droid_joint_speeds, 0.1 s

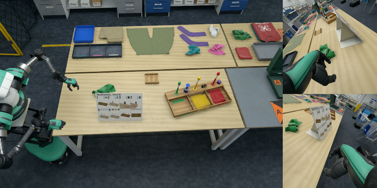R joints 67 73 -55 135 63 -70 67, 438 -167 213, 0 26 -97, 100 0 0, 24, tips 15 20 124, 15 74 125, 6 44 74, -10 40 66, -21 39 60. L joints 92 69 -85 125 57 -70 79, 491 195 187, 3 -20 -98, -97 -23 1, 26, tips 15 -19 124, 15 -75 125, 6 -44 74, -10 -40 66, -21 -39 59. Torso joints 258. Base. Camera 1079 -851 1725, 2 53 -84, 100 -4 0

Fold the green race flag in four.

[0.00, 0.00, 0.00, 0.00, 0.00, 0.01, 0.00, 0.75, 0.000, 0.000, 0.000, 0.000, 0.000, 0.000, 0.000, 0.000, 0.000, 0.000, 0.000, 0.000, 0.000, 0.000, 0.000, -0.08, -0.32, -0.06, -0.46, -0.23, -0.25, 0.30, 0.71, 0.000, 0.000, 0.000, 0.000, 0.000, 0.000, 0.000, 0.000, 0.000, 0.000, 0.000, 0.000, 0.000, 0.000, 0.000, 0.000, 0.000, 0.000, 0.00]
